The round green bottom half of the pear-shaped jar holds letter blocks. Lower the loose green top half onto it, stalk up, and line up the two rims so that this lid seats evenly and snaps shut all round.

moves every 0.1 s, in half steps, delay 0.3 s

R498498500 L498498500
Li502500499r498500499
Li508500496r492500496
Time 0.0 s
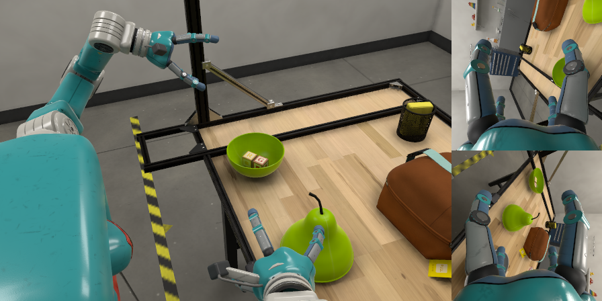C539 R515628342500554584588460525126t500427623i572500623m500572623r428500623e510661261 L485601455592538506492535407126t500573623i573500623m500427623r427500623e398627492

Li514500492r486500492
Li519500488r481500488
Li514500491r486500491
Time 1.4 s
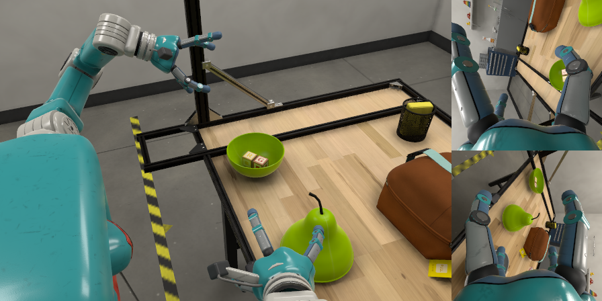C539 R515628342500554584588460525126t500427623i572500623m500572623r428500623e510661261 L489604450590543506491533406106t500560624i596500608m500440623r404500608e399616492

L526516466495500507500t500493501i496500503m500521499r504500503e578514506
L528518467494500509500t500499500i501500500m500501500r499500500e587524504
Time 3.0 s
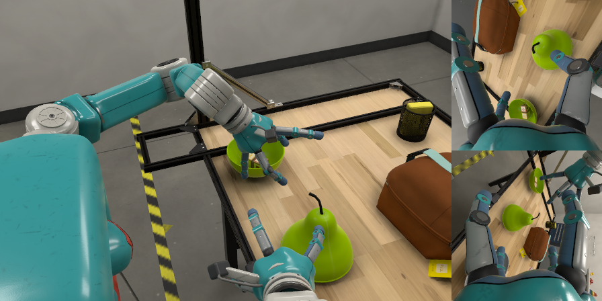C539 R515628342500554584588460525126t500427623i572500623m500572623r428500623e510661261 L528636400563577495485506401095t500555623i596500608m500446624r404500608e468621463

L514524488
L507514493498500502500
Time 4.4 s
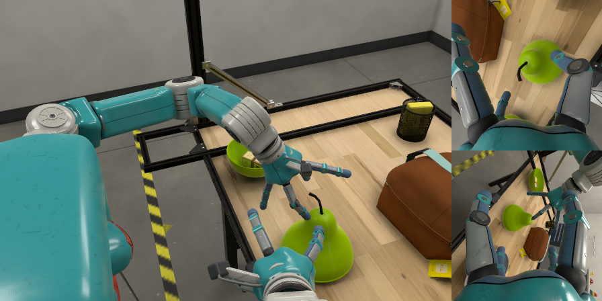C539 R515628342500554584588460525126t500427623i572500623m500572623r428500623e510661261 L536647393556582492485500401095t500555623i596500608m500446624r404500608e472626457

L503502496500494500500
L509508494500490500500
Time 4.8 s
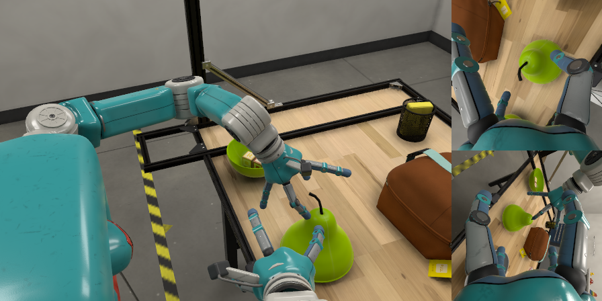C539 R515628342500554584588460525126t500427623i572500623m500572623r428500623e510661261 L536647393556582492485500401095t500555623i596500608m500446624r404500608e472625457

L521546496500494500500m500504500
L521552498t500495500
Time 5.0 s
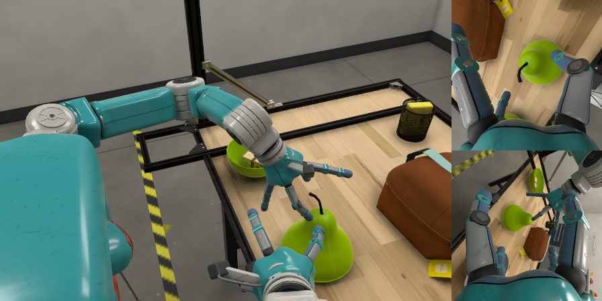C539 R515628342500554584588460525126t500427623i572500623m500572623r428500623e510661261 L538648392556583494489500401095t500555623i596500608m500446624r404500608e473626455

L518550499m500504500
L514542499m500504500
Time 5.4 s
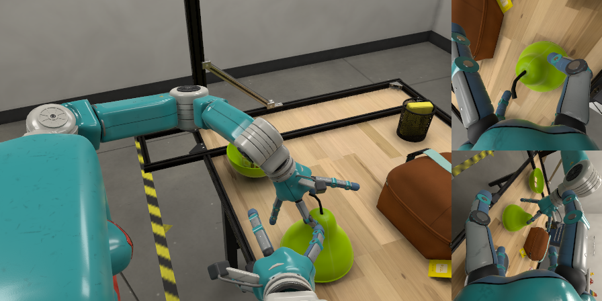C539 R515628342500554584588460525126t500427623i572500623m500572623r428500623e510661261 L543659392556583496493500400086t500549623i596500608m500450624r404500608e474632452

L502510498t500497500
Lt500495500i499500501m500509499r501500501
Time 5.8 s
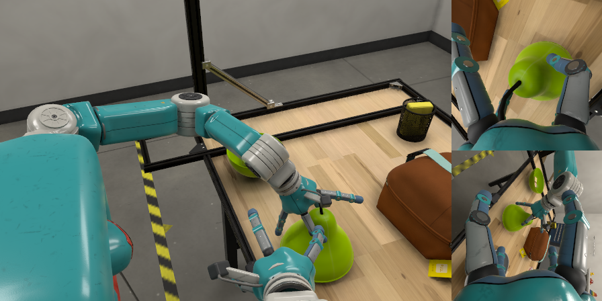C539 R515628342500554584588460525126t500427623i572500623m500572623r428500623e510661261 L545666392556583496493500400081t500548623i596500608m500454623r404500608e474634452

Lt500497500i499500500m500503500r501500500
Lt500495500m500505500
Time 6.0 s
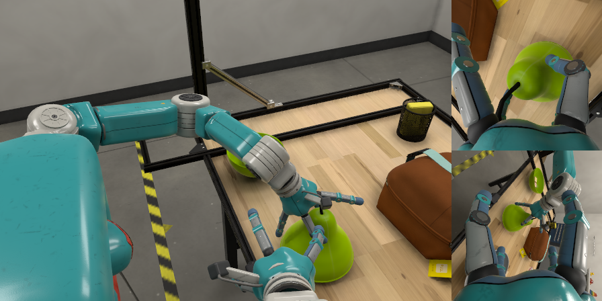C539 R515628342500554584588460525126t500427623i572500623m500572623r428500623e510661261 L545667391556583496493500400073t500544623i596500608m500458623r404500608e474635451

Lt500495500m500499500
hold
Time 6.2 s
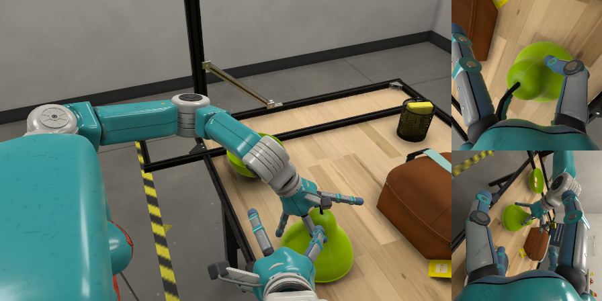C539 R515628342500554584588460525126t500427623i572500623m500572623r428500623e510661261 L545667391556583496493500400067t500541623i595500609m500460623r405500609e474635452

Lt500493499m500512498
Lt500485496i501500499m500528492r499500499
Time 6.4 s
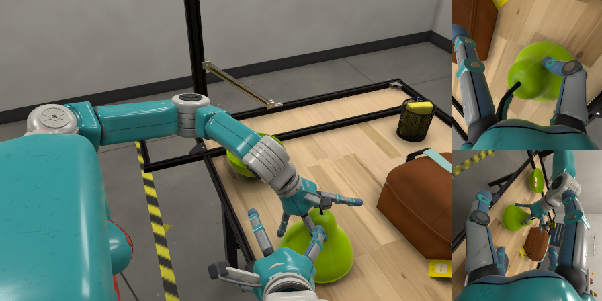C539 R515628342500554584588460525126t500427623i572500623m500572623r428500623e510661261 L545667391556583496493500400065t500540623i593500611m500461623r407500611e474635452

Lt500476491i498500501m500539483r502500501
Lt500475491i496500503m500537484r504500503
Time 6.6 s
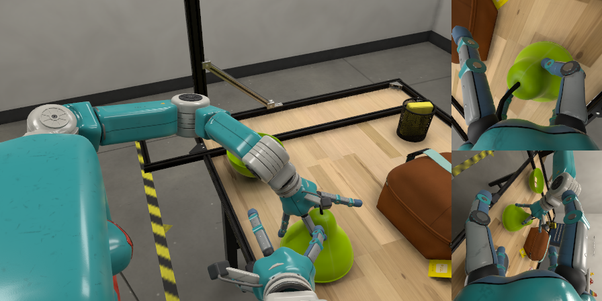C539 R515628342500554584588460525126t500427623i572500623m500572623r428500623e510661261 L545667391556583496493500400064t500538623i592500612m500460623r408500612e474635452

Lt500473490i496500503m500537483r504500503
L500494500t500474490
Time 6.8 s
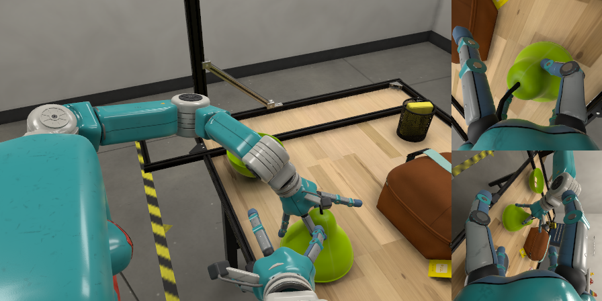C539 R515628342500554584588460525126t500427623i572500623m500572623r428500623e510661261 L545666391556583496493500400060t500537623i591500613m500463623r409500613e474635452

L500490500i499500500r501500500
L500486500
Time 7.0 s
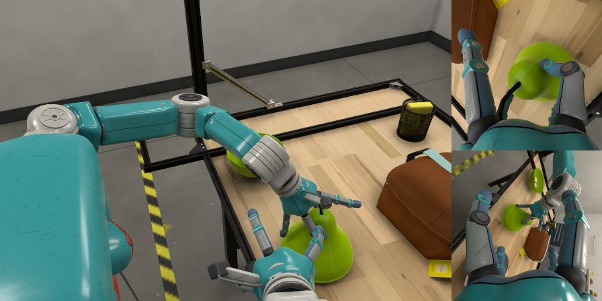C539 R515628342500554584588460525126t500427623i572500623m500572623r428500623e510661261 L545666391556583496493500400059t500537623i587500616m500464623r413500616e474635452

L498480500
L498474500
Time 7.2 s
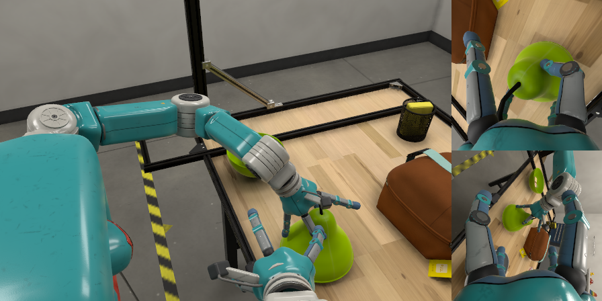C539 R515628342500554584588460525126t500427623i572500623m500572623r428500623e510661261 L545666391556583496493500400059t500537623i585500617m500464623r415500617e474635452

L498466500
L498454502
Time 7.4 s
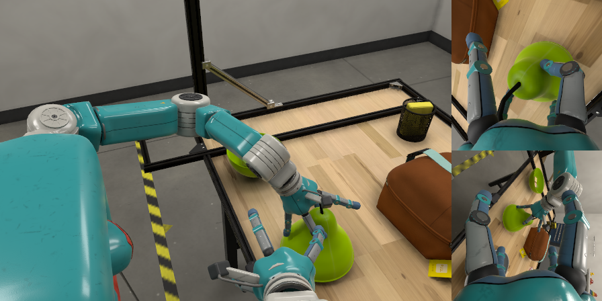C539 R515628342500554584588460525126t500427623i572500623m500572623r428500623e510661261 L545666391556583496493500400059t500536623i583500619m500464623r417500619e474634451

L495446507e501480504
L491440515
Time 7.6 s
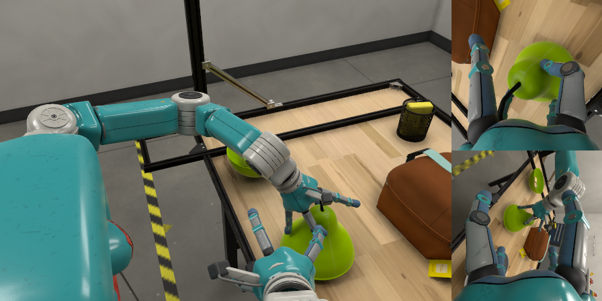C539 R515628342500554584588460525126t500427623i572500623m500572623r428500623e510661261 L545662391556583496493500400059t500536623i581500620m500464623r419500620e474632452

L490442523
L489450526
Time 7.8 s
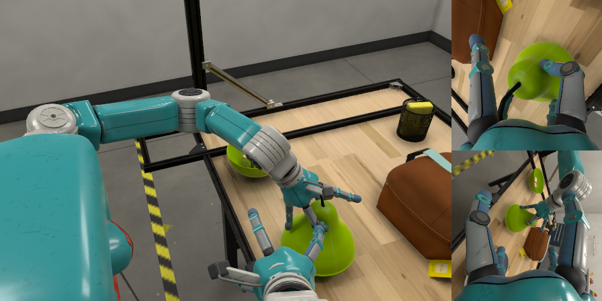C539 R515628342500554584588460525126t500427623i572500623m500572623r428500623e510661261 L545658392556583496493500400059t500536623i581500620m500464623r419500620e475629452

L489462525
L491476517
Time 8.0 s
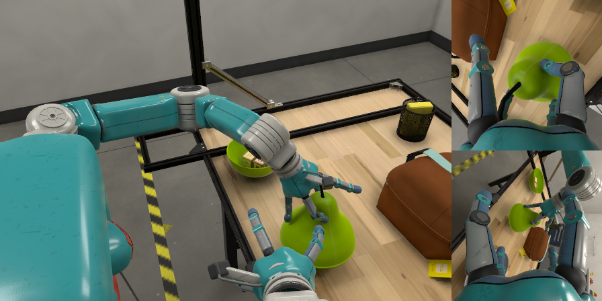C539 R515628342500554584588460525126t500427623i572500623m500572623r428500623e510661261 L544651394556583496493500400059t500536623i581500620m500464623r419500620e474626453

L494488509
hold
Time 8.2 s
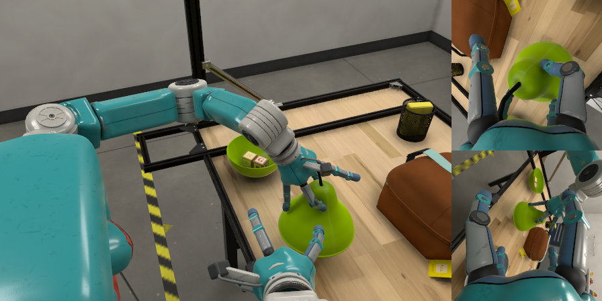C539 R515628342500554584588460525126t500427623i572500623m500572623r428500623e510661261 L543647397556583496493500400059t500536623i581500620m500464623r419500620e473624455

hold
hold
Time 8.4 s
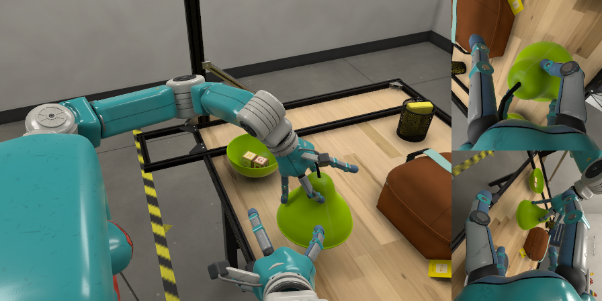C539 R515628342500554584588460525126t500427623i572500623m500572623r428500623e510661261 L543645398556583496493500400059t500536623i581500620m500464623r419500620e473624456

L493490515500498500500
L486484532500496500500
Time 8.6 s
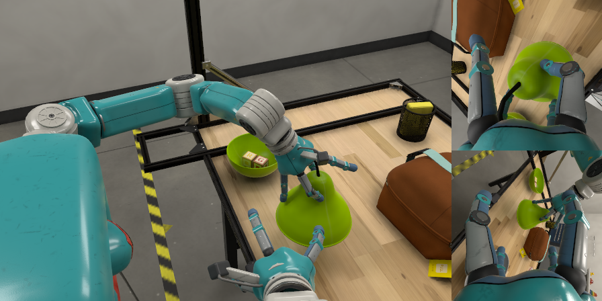C539 R515628342500554584588460525126t500427623i572500623m500572623r428500623e510661261 L543645399556583496493500400059t500536623i581500620m500464623r419500620e473624456

L480480553500492500500
L475478569500490500500
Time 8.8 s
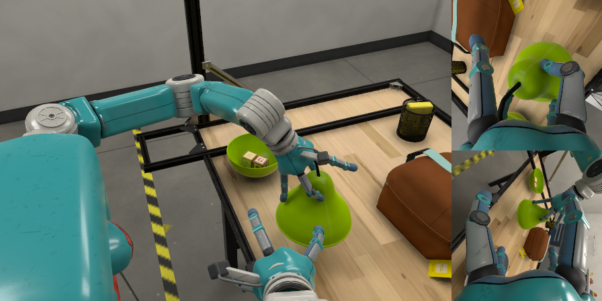C539 R515628342500554584588460525126t500427623i572500623m500572623r428500623e510661261 L543645399556583496493500400059t500536623i581500620m500464623r419500620e472624457

L470478584500490500500
L467478592500490500500
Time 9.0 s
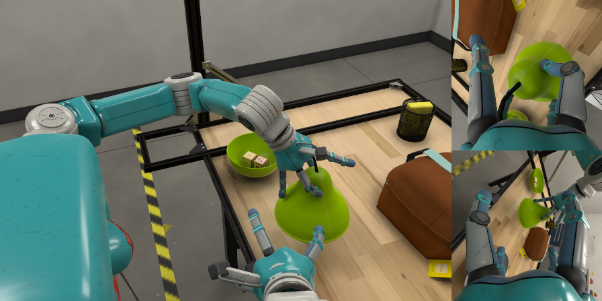C539 R515628342500554584588460525126t500427623i572500623m500572623r428500623e510661261 L541643403556583497495500400059t500536623i581500620m500464623r419500620e470623461

L464482595500488500500
L466486597500488500500
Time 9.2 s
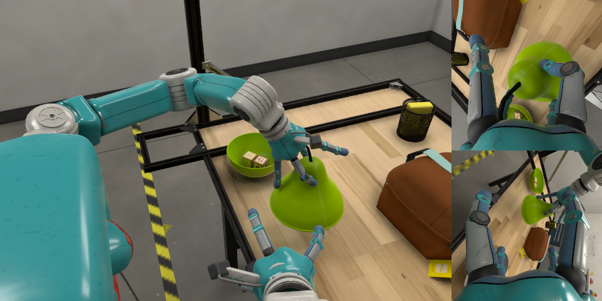C539 R515628342500553584588460525126t500427623i572500623m500572623r428500623e510661261 L539641411556583500499500400059t500536623i581500620m500464623r419500620e465622467

L466490597500488500500
L466492597500488500500e435502543
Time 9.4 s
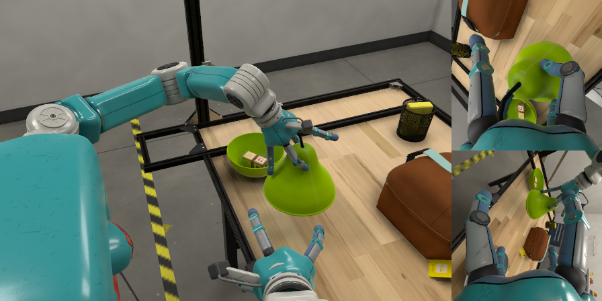C539 R515628342500554584588460525126t500427623i572500623m500572623r428500623e510661261 L535639422556583502503500400059t500536623i581500620m500464623r419500620e459621473

L466494597500488500500
L466498596500488500500
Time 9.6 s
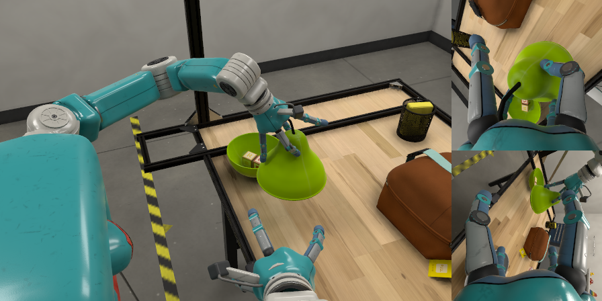C539 R515628342500553584588460525126t500427623i572500623m500572623r428500623e510661261 L532639433556583504508500400059t500536623i581500620m500464623r419500620e451620479

L466500597502488500500
L466502596502488500500
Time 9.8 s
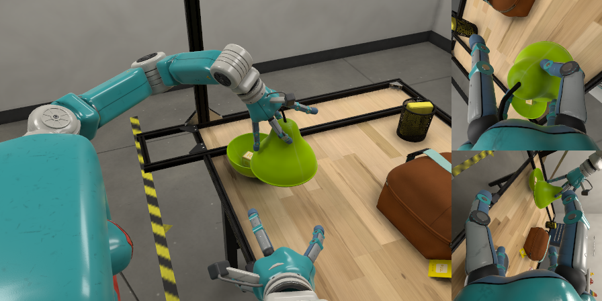C539 R515628342500553584588460525126t500427623i572500623m500572623r428500623e510661261 L529639443556582506512500401059t500536623i581500620m500464623r419500620e444621483

L470504584500490500500
L475508571500490500500
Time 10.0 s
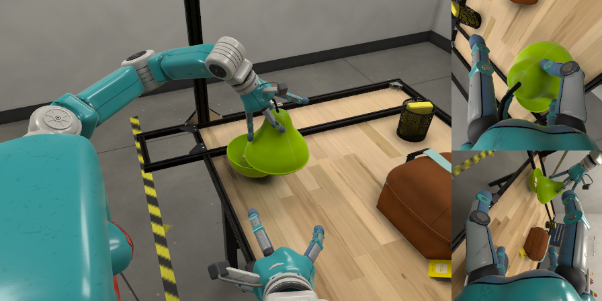C539 R515628342500554584588460525126t500427623i572500623m500572623r428500623e510661261 L526639451556582508515499401059t500536623i581500620m500464623r419500620e441621485

L480508553500492500500
L485506540500494500500
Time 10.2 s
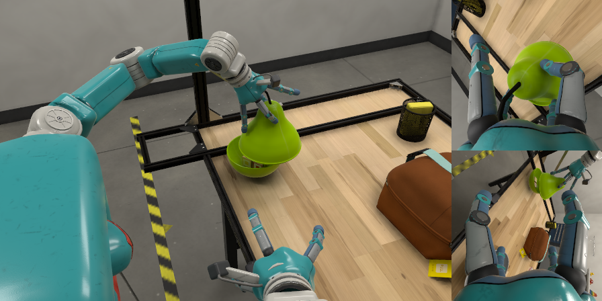C539 R515628342500553584588460525126t500427623i572500623m500572623r428500623e510661261 L522639464555582512521500402059t500536623i581500620m500464623r419500620e430619489

L489504526
L493502517
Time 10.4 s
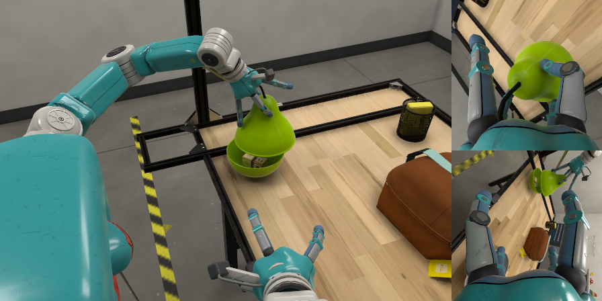C539 R515628342500554584588460525126t500427623i572500623m500572623r428500623e510661261 L520641471555583513524500403059t500536623i581500620m500464623r419500620e426619490

L495500505
L498498502
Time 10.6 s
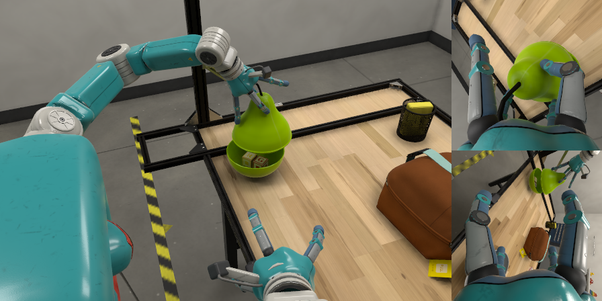C539 R515628342500554584588460525126t500427623i572500623m500572623r428500623e510661261 L519642474555582514525500403059t500536623i581500620m500464623r419500620e425619491

L498496500
hold
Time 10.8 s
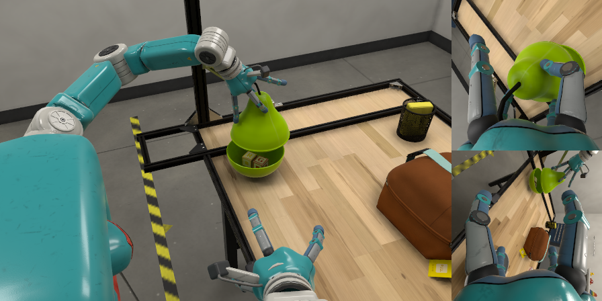C539 R515628342500554584588460525126t500427623i572500623m500572623r428500623e510661261 L518642476555583514525500403059t500536623i581500620m500464623r419500620e423619491

hold
L491498484
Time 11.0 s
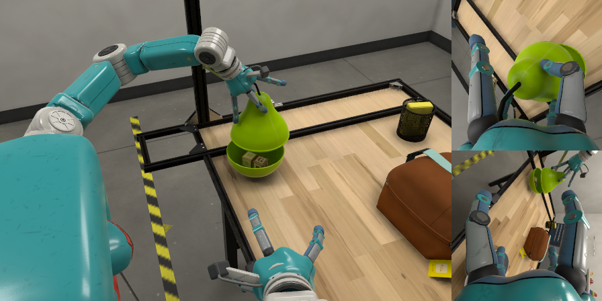C539 R515628342500554584588460525126t500427623i572500623m500572623r428500623e510661261 L518643476555583514525500403059t500536623i581500620m500464623r419500620e423619491

L485502471
L484504467
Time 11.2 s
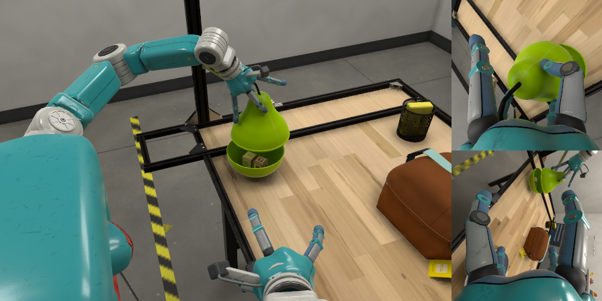C539 R515628342500554584588460525126t500427623i572500623m500572623r428500623e510661261 L518643477555583514525500403059t500536623i581500620m500464623r419500620e423619491

L485506471
L489510480
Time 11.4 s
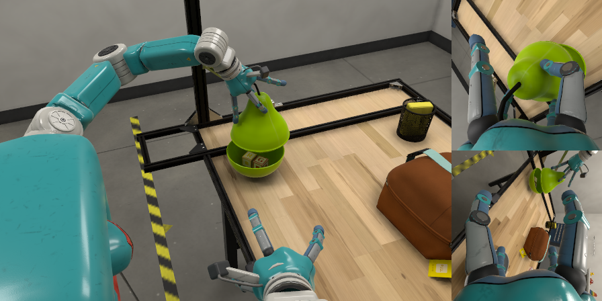C539 R515628342500554584588460525126t500427623i572500623m500572623r428500623e510661261 L517643474555583514525500403059t500536623i581500620m500464623r419500620e423619491

L494514489
L497514495
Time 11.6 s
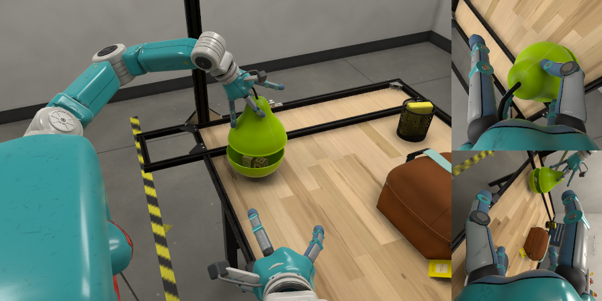C539 R515628342500554584588460525126t500427623i572500623m500572623r428500623e510661261 L516644471555583514525500403059t500536623i581500620m500464623r419500620e422619491

L498512498
L498510500
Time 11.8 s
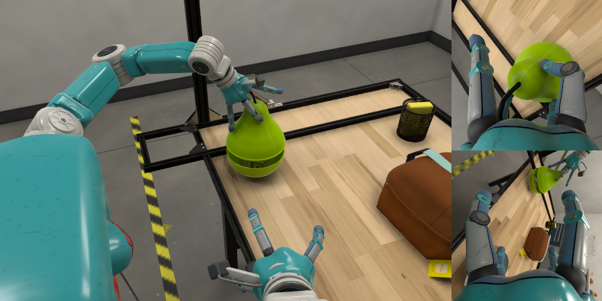C539 R515628342500554584588460525126t500427623i572500623m500572623r428500623e510661261 L515646469555582514526500403059t500536623i581500620m500464623r419500620e422620491

L498508500
L498506500
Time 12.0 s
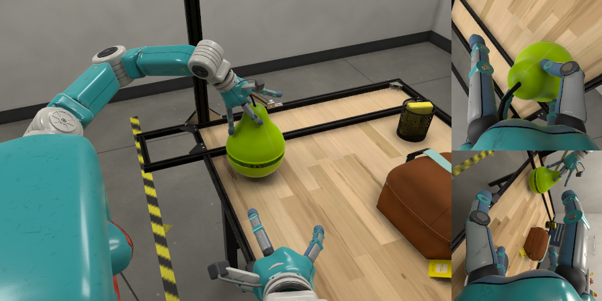C539 R515628342500554584588460525126t500427623i572500623m500572623r428500623e510661261 L515648469555583514526500403059t500536623i581500620m500464623r419500620e422621491

L498504500
hold
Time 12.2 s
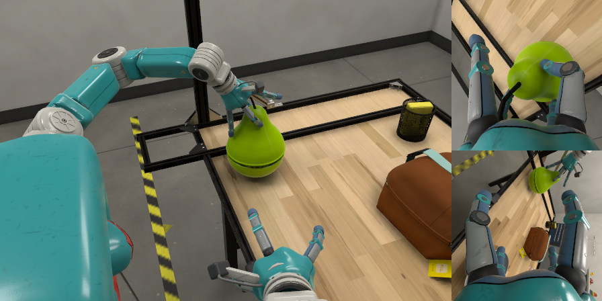C539 R515628342500554584588460525126t500427623i572500623m500572623r428500623e510661261 L515649469555583514525500403059t500536623i581500620m500464623r419500620e421621491

L498498500
hold
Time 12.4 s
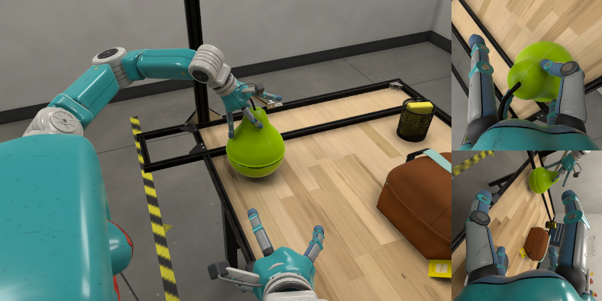C539 R515628342500554584588460525126t500427623i572500623m500572623r428500623e510661261 L515650469555583514525500403059t500536623i581500620m500464623r419500620e421622491

hold
L498506500
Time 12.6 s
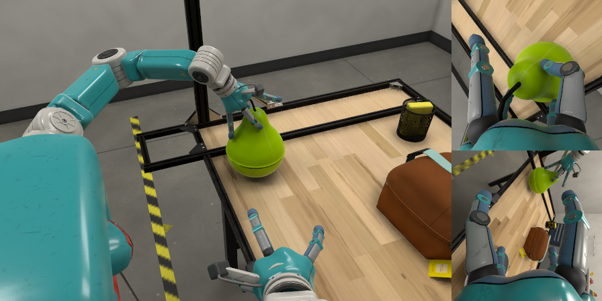C539 R515628342500554584588460525126t500427623i572500623m500572623r428500623e510661261 L515651469555582514525500403059t500536623i581500620m500464623r419500620e421622491

L498514500
L498518500
L498524500
